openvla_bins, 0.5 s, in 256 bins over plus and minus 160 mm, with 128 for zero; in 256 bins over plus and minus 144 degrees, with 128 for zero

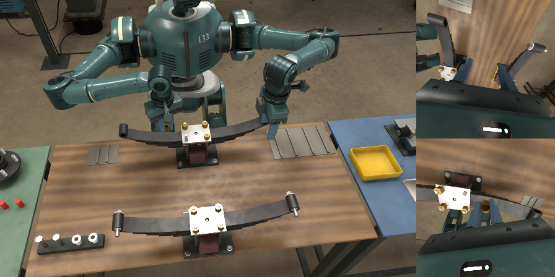R -137 -36 1051, -1 63 77, -88 36 -31, 18. L 176 -32 927, -1 64 77, 14 76 -63, 57. Base. Camera 1004, 1 -64 -77

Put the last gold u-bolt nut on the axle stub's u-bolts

178 137 156 128 107 103 0 128 128 128 128 128 128 132 128 128 128
